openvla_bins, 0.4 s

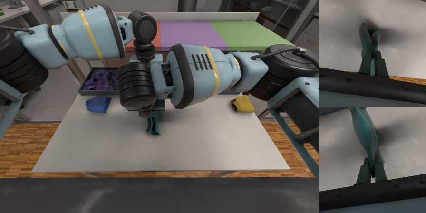R -37 9 429, 5 23 97, 100 -1 -5, 10. L -40 -91 485, 6 66 75, 100 -2 -6, 9. Base. Head 0 52. Camera 1336, 0 -62 -78

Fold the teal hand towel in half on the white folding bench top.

100 145 149 128 134 125 12 100 145 150 128 132 124 10 128 128 128 128 128
